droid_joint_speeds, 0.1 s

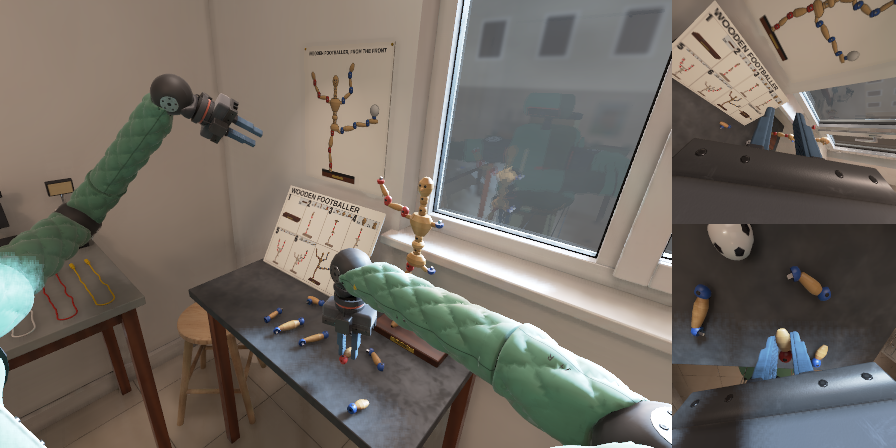R joints 96 33 -98 113 -85 87 -121, 667 -30 62, -4 -5 -100, 35 -93 3, 19. L joints 76 64 -31 120 74 -82 87, 712 366 488, 82 -28 -50, 22 -65 72, 27. Torso joints 469. Camera 216 -413 630, 66 63 -39, 70 -72 2

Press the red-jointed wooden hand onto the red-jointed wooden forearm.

[0.24, -0.03, 0.10, 0.11, -0.45, -0.03, 0.07, 1.00, 0.00, 0.00, 0.00, 0.00, 0.00, 0.00, 0.00, 0.75, -0.001]
